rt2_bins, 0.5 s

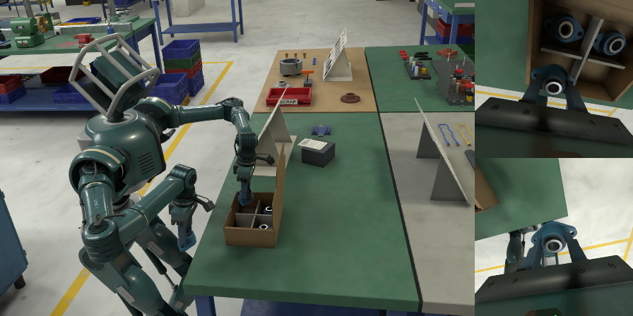R 296 -218 153, -11 0 -99, 0 -100 0, 45. L 413 109 111, -10 0 -99, 1 -100 0, 44. Base. Camera 765 -1264 986, -23 86 -46, 97 22 -8

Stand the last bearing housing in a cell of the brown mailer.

0 128 128 128 128 128 128 175 131 127 104 128 128 128 175 128 128 128
